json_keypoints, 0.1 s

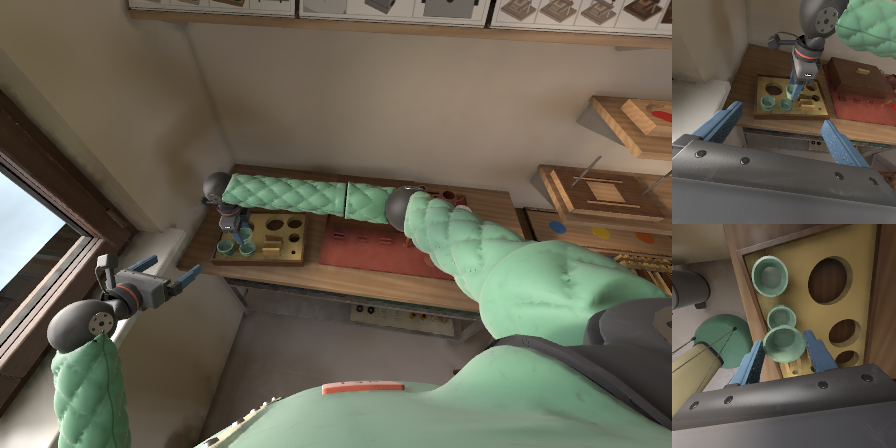R 710 170 140, 0 -1 -100, 97 -24 0, 55. L 532 298 286, 78 -37 -50, -43 -90 0, 110. Base. Head -13 52. Camera 134 -13 867, 59 -14 -79, -22 -97 0
{"right": {"points": [710.3, 171.0, 260.2, 674.0, 179.4, 140.1, 746.8, 161.2, 140.3]}, "left": {"points": [438.3, 342.5, 346.3, 503.6, 239.0, 285.9, 559.9, 356.1, 285.7]}, "base": [0.0, 0.0, 0.000], "head": [-0.226, 0.909]}

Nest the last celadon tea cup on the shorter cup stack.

{"right": {"points": [711.2, 181.7, 236.4, 677.3, 190.2, 116.2, 746.5, 172.9, 116.6]}, "left": {"points": [438.5, 342.1, 346.3, 503.7, 238.6, 285.9, 560.0, 355.8, 285.8]}, "base": [0.0, 0.1, 0.000], "head": [-0.224, 0.908]}
